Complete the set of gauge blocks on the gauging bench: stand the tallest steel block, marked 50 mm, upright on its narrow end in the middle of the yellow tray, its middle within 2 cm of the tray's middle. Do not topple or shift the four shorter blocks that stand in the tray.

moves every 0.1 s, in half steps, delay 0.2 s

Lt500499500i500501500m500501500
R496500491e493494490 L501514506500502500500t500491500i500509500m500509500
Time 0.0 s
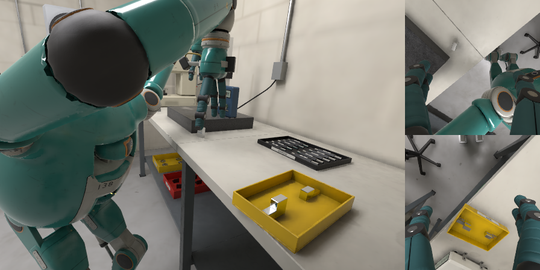C517 R506525364500600500533500594126t500425646i512574647m488574647e473500306 L496503461500600500467500406126t500575645i512426647m488426647e456482512

R490500478e480486476 L503536516499508498500t500491502i500503501m500503501e507534525
R483498464e466476460 L507560525498514496500t500486504i500510503m500510503e486538531
R477500449e453472447 L508578532498518496500t500497499i500506499m500506499e464538532
R471498441e445470442 L508584536500518496500t500494498i500509499m500509499
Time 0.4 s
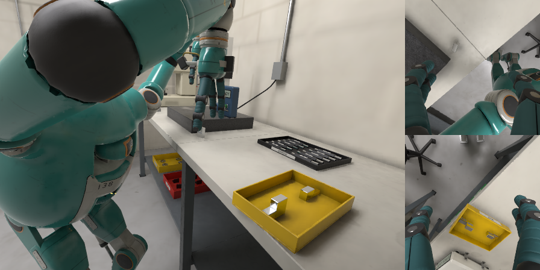C517 R504525361500600500533500594126t500425646i512574647m488574647e471499304 L496509463501600499463500407119t500567647i512431647m488431647e457485515

R471498436e439470444 L510590537500518496500t500496497i500507498m500507498
R477498445e444474455 L510590537498518496500t500494499i500509499m500509499
R482498456e454478466 L510590535498520496500t500494500i500511500m500511500
R489498472 L511588534497520495500t500493500i500512500m500512500e460530514
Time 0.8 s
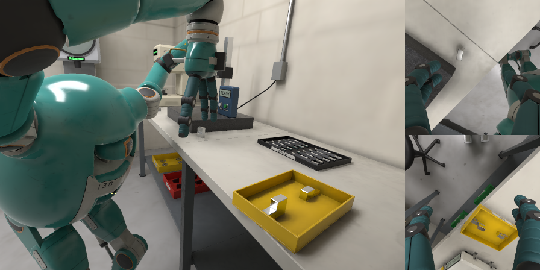C517 R499525350500600500533500594126t500425646i512574647m488574647e460492292 L498525470503600498452500412101t500560646i512441647m488441647e448493521

R495500489 L513588534497518495500t500493500i500512500m500512500e471536513
L512578530498516496500t500493500i500510500m500510500
L509562524499514498500t500493500i500505500m500505500
L504536514499508498500t500492500i500503500m500503500
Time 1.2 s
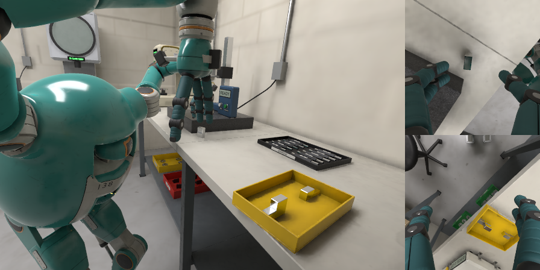C517 R496525343500600500533500594126t500425646i512574647m488574647e453490287 L501546478506600495439500421077t500551646i512457647m488457647e439500525

L501514506t500499500i500503500m500503500
Lt500491500i500511499m500511499
L500500500t500496500i500501500m500501500
Lt500499500i500501500m500501500
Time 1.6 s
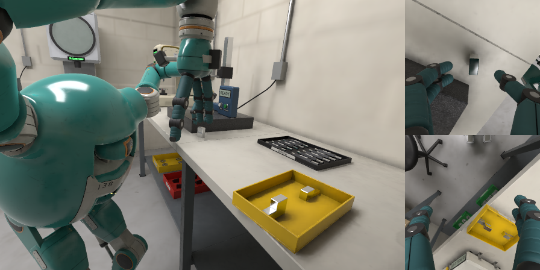C517 R496524343500600500533500594126t500425646i512574647m488574647e453490287 L502553481506600494435500424066t500544646i512462647m488462647e436501525

L499512498t500495499i500507500m500507500
L499530498500502500500t500488500i500512500m500512500
L499538498t500488500i500512500m500512500
L501536497t500488500i500505500m500505500
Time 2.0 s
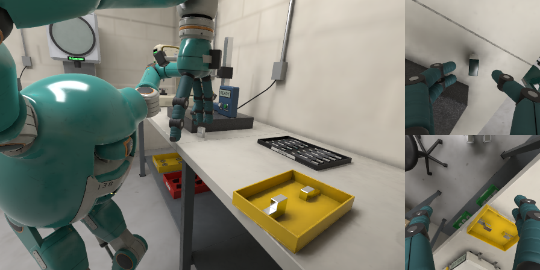C517 R496524343500600500533500594126t500425646i512574647m488574647e453490287 L502555480507600494435500424053t500538645i512468647m488468647e436501525

L501526497t500495500i500503500m500503500
L500516500i500501500m500501500
L500510500t500492497i500508498m500508498
Lt500496500i500504500m500504500
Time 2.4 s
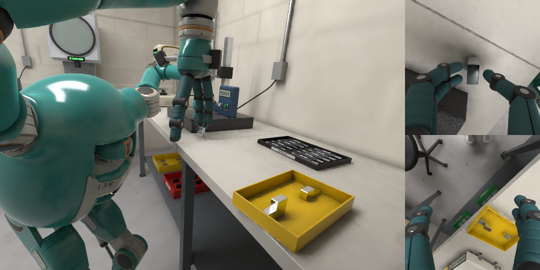C517 R496524343500600500533500594126t500425646i512574647m488574647e453490287 L502561480506600494434500425032t500526646i512477647m488477647e436501525

L501504497t500489500i500511500m500511500
Lt500491501
L500502500t500491497i500507498m500507498
Lt500481490i500515493m500515493
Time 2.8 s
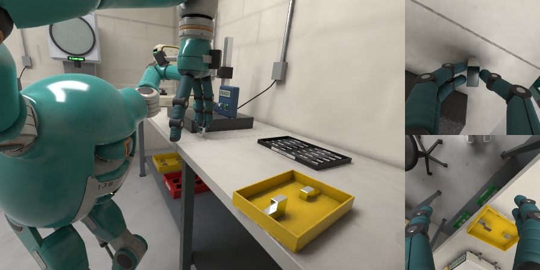C517 R496524343500600500533500594126t500425646i512574647m488574647e453490287 L502563480507600494434500425016t500517645i512484647m488484647e436501525

Lt500472483i500522488m500523488
Li500522489
Lt500472484i500522489
L500486500m500523489
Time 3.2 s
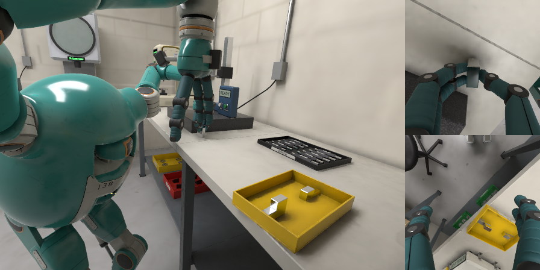C517 R496524343500600500533500594126t500425646i512574647m488574647e453490287 L502563480507600494434500425012t500515644i512486646m488486646e436501525

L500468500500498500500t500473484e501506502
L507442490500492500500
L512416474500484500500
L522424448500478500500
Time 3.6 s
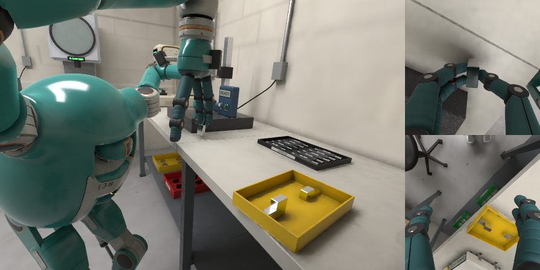C517 R496524343500600500533500594126t500425646i512574647m488574647e453490287 L502558480507600494435500424012t500515644i512486646m488486646e436501525

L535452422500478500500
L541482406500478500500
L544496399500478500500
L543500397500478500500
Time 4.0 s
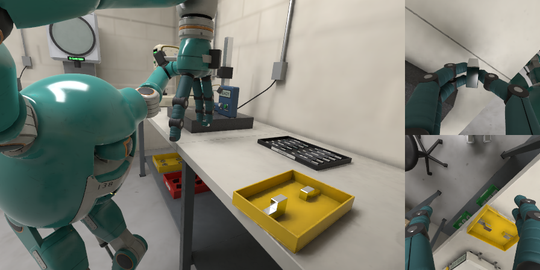C517 R496524343500600500533500594126t500425646i512574647m488574647e453490287 L508545467508600496447500415011t500515644i512486646m488486646e450499524

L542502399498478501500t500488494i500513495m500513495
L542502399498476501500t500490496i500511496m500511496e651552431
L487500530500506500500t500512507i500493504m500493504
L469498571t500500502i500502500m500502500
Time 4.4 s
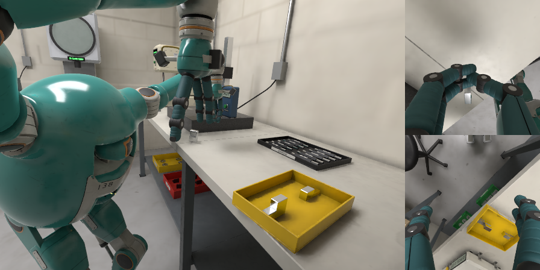C517 R496524344500600500533500594126t500425646i512574647m488574647e453490287 L517545445508600497462500408000t500500637i512498642m488498642e483506516

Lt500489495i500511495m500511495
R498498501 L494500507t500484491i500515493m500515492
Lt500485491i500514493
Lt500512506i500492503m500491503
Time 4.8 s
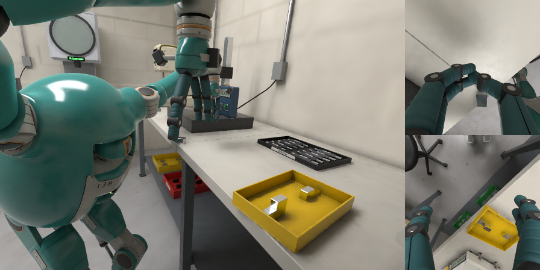C517 R495524344500600500533500594126t500425646i512574647m488574647e453490287 L513545452508600497457500409000t500501640i512497643m488498643e477503519

L494498505t500514506i500489503m500489503
L474500505503500507500t500521505i500482503m500482503
L452504505508498516500t500524503i500478502m500478502
L425510508512496525500t500526501i500474501m500474501
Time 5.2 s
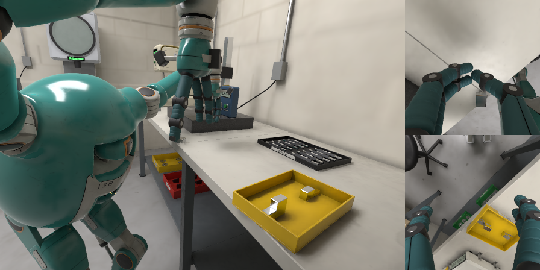C517 R496524344500600500533500594126t500425646i512574647m488574647e453490287 L513545452507600497458500409003t500510644i512490645m488490646e477503519

L405518513514494531500t500527500i500473500m500473500
L402534516514494535500t500520499i500480499m500480499
L409546518514496535500
L431548512512496530500
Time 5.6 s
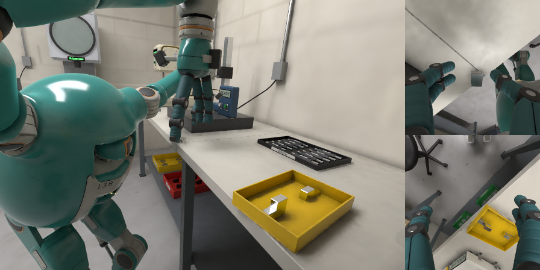C517 R496524343500600500533500594126t500425646i512574647m488574647e453490287 L496548454488599506460501408064t500541646i512461647m488461647e475502519

L452540506508496523500t500501500i500498500m500498500
L477524502504498514500
L492510502
hold
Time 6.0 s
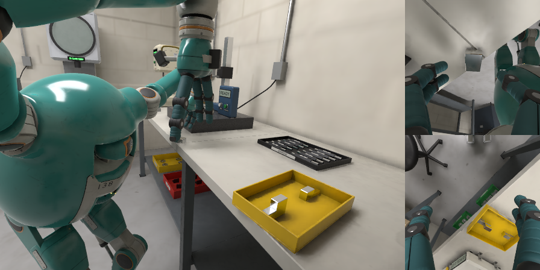C517 R496524343500600500533500594126t500425646i512574647m488574647e453490287 L482557457469594513463500407079t500549645i512453646m488453646e474502519

hold
L503516501501500502500t500496500i500504500m500504500
L503532501t500495500
L502536499501502502500t500483499i500512500m500512500e499488494
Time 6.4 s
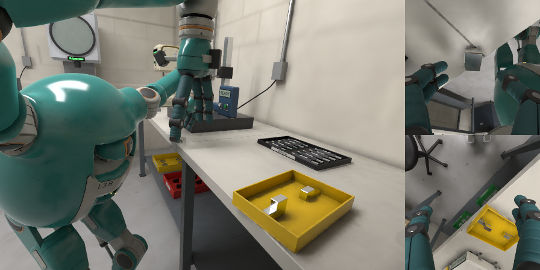C517 R496524343500600500533500594126t500425646i512574647m488574647e453490287 L482558457468594513463500407079t500548645i512453646m488453646e474502519

L500530500t500495500i500505500m500505500e492472488
L498528501501500502500t500496500i500505500m500505500e486460484
L500524500t500499500i500501500m500501500e485454481
L500520500t500489498i500508499m500508499e489460481
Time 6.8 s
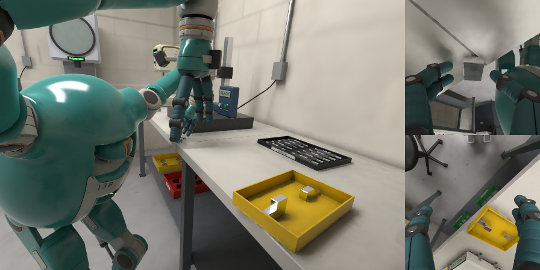C517 R496524343500600500533500594126t500425646i512574647m488574647e453490287 L482565457467593514462500407059t500538645i512461647m488461647e474500518

L502512499t500498500i500502500m500502500
L502508499t500495500i500505500m500505500e497486493
Lt500502501i500502500m500501500
Li500502501m500501500
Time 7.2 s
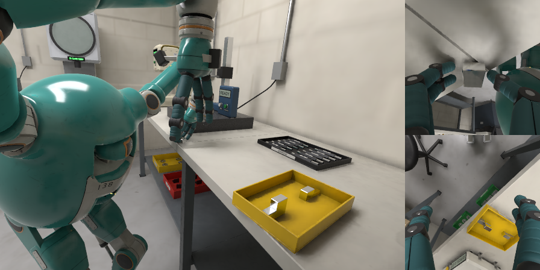C517 R496524343500600500533500594126t500425646i512574647m488574647e453490287 L482568457466593514462501407050t500532645i512465646m488465646e473493515

Li500502501
Li500503501
L499504498t500498500i500505501m500503500
L499504498499500503500i500501500m500501500
L498504496t500490498i500508499m500507499
L498504496497500503500t500479494i500517497m500516497
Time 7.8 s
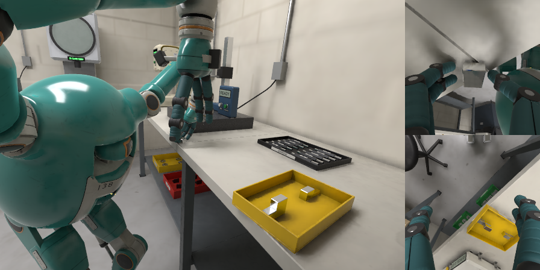C517 R496524343500600500533500594126t500425646i512574647m488574647e453490287 L482568457467593515463502407049t500532645i512466646m488468646e472491514

Lt500469488i500527493m500525493
Lt500473488i500524493m500522493
Lt500473488i500524493m500525492
hold
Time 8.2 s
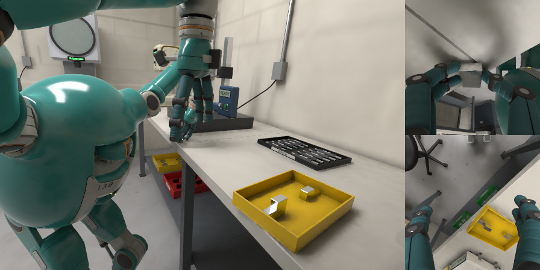C517 R496524343500600500533500594126t500425646i512574647m488574647e453490287 L482569457465593514463501407029t500520643i512474645m488475645e473492514

Lt500473487m500525491
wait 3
L506488499
L519472498
L539452493497504495500
L556438488494510487500
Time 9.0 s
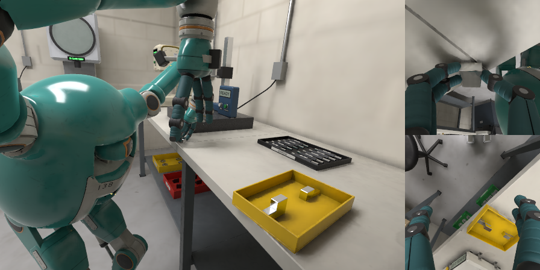C517 R496524343500600500533500594126t500425646i512574647m488574647e453490287 L482568457465593514463500407029t500521643i512474645m488476646e473492514

L557444485490514478500
L549458486487514473500
L541470488487516471500
L539476489485516472500
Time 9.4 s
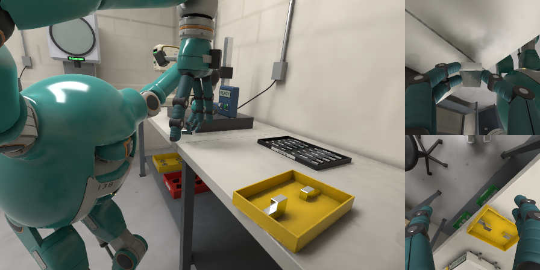C517 R496524343500600500533500594126t500425646i512574647m488574647e453490287 L493557454475596512457500410029t500521643i512474646m488476646e474494514

L536480488485516472500
L534482489482516471500
L532486488482516471500
L534486487481514473500
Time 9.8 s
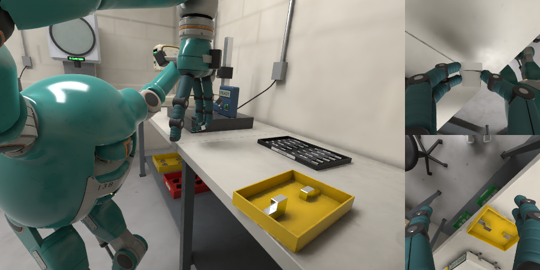C517 R496524343500600500533500594126t500425646i512574647m488574647e453490287 L502552451497600502447500415029t500521643i512474646m488476646e468492516

L534486489479514474500
L534488489479514474500
L535488486479512472500
L537486481477512473500
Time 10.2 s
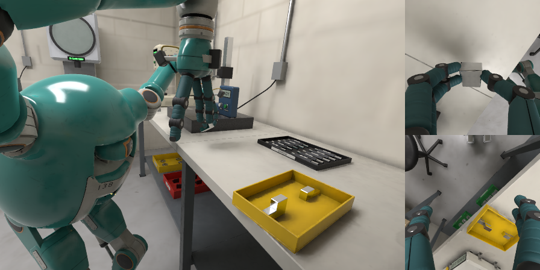C517 R496524343500600500533500594126t500425646i512574647m488574647e453490287 L510549448516598487438500422029t500521643i512474646m488476646e458490518

L542484472477510473500
L547484463477506473500
L554486449475504474500
L555486437475502474500
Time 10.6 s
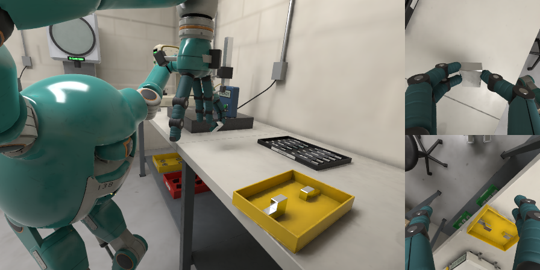C517 R496524343500600500533500594126t500425646i512574647m488574647e453490287 L517546445531591471431500427029t500521643i512474646m488476646e452491520

L555488428475500474500
L553488423474500472500
L551490415475500474500
L549490411475500474500
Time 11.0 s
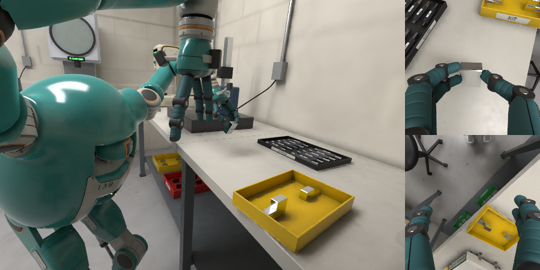C517 R496524343500600500533500594126t500425646i512574647m488574647e453490287 L530543430548575453430501429028t500520643i512474646m488476646e461494520

L550490409476498476500
L549488411477498478500e625610465
L551488410480498481500
L549490411484500483500
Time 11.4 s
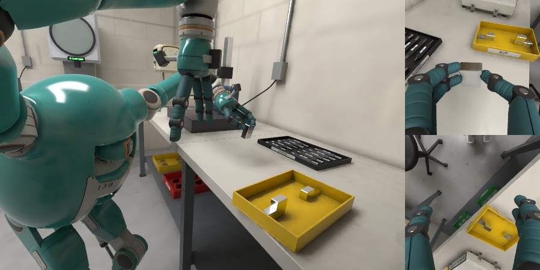C517 R496524343500600500533500594126t500425646i512574647m488574647e453490287 L540541414558558443429501429028t500520643i512474646m488476646e483508517

R500502500 L541494426488498488500e576574436
L530494446491498491500
L517494470
hold
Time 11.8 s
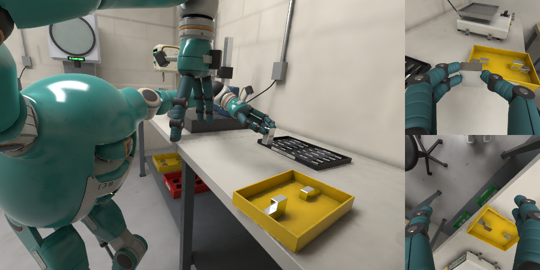C517 R496525343500600500533500594126t500425646i512574647m488574647e453490287 L551539393565541436430500429028t500520643i512475646m488476646e505528504

L500498500
hold
R498500496 L499500498
R486500484 L499502489500492500500
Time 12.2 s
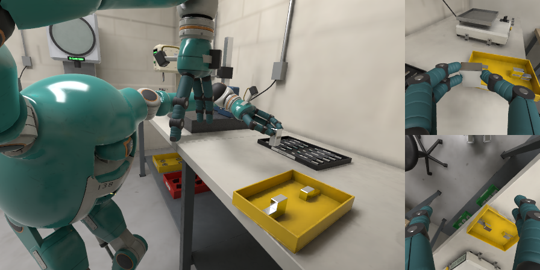C517 R496524344500600500533500594126t500425646i512574647m488574647e453490287 L553538389566538436430501429028t500520643i512475646m488476646e508531500

R470500468 L500504480500482500500
R455498446 L500504467500474500500
R445498433 L501504460502468499500
R439500429e425510447 L500506458502464499500
